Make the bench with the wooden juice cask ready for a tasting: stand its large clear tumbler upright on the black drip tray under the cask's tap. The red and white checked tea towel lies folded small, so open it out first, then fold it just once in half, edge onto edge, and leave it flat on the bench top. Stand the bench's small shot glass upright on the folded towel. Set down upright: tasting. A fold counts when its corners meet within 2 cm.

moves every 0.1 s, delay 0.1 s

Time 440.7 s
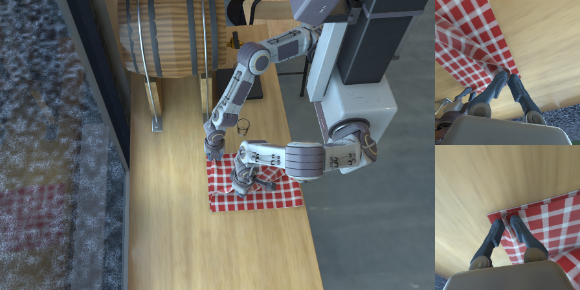C558 R497847448500600500600500505007e527749481 L520819400500600501442500418002e550718374

hold
hold
hold
R500497500
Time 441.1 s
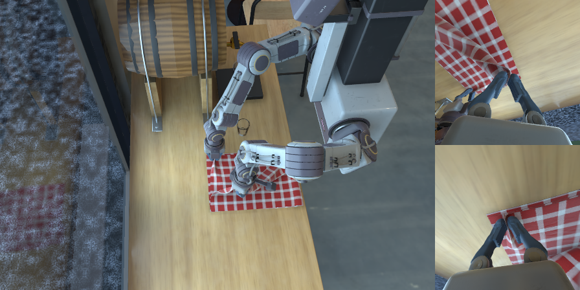C558 R497847448500600500600500505002e527749481 L520819400500600501442500418002e550718374

R502486500
R505473500e499478509
R507457501
R509449501
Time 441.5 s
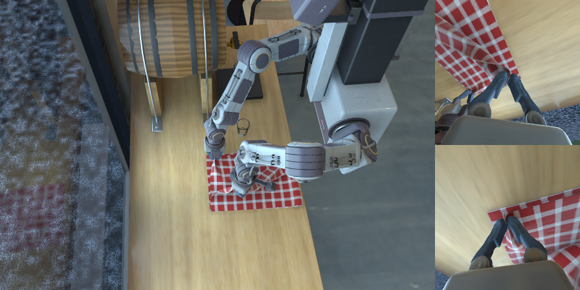C558 R497844448499600500600501505002e527746482 L520819400500600501442500418002e550718374

R509450501
R508459500
R505474500
hold
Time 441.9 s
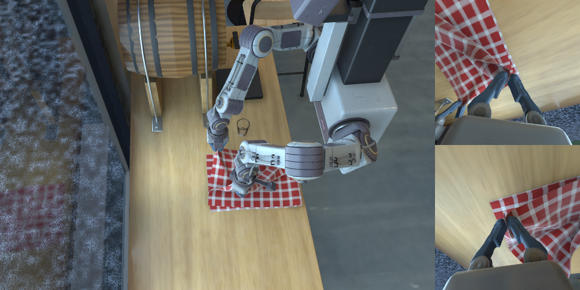C558 R500829448499600499600501504002e529734486 L520819400500600501442500418002e550718374

hold
hold
hold
hold
hold
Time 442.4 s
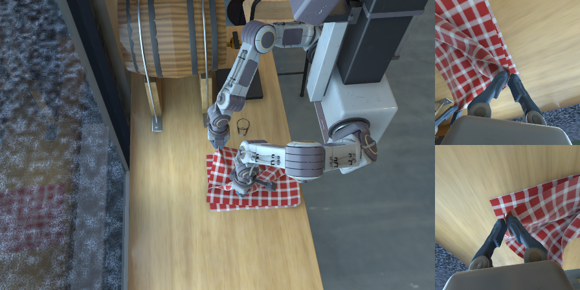C558 R500826448500600500600500505002e530731486 L520819400500600501442500418002e550718374

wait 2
R500498500 L500499499500501500500
R499486500 L500494495500508500500
R497471500500500501500 L500488489500516500500
R492453499500500506500 L500481483500525500500
R485440498499499511500 L500477478499531500500
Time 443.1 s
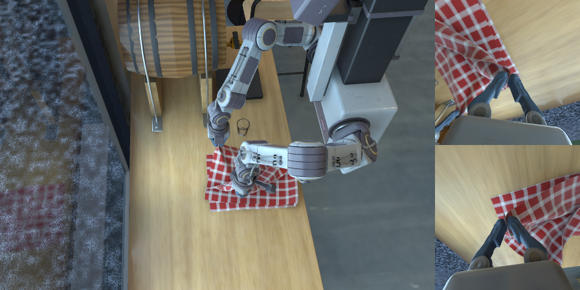C558 R500821448499600500600501505002e530729487 L520817398500600501435500424002e551717373

R479432497499499517500 L498474476499534500500
R474429497499499521500 L495470474498534502500
R471429496499499524500e529465505 L488460469497530507500
R470429496499499525500 L480449463495524513500
